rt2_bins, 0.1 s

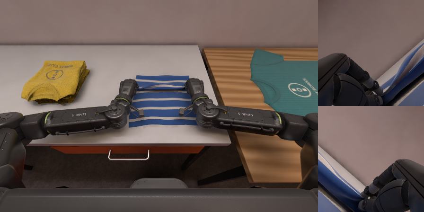R 538 -130 851, 71 7 -70, 69 7 72, 0, tips 14 31 106, 19 43 106, 4 42 106, -11 38 103, -23 40 92. L 535 108 850, 71 -9 -70, -69 9 -72, 0, tips 12 -30 105, 20 -40 105, 4 -42 106, -10 -39 102, -23 -40 92. Base. Head 0 54. Camera 126 0 1270, 58 0 -81, 0 -100 0

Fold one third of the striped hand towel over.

0 131 128 127 128 126 128 255 128 128 128 128 128 128 128 128 128 128 128 128 128 128 128 130 128 128 128 124 128 255 128 128 128 128 128 128 128 128 128 128 128 128 128 128 128 128 128 128 128 128
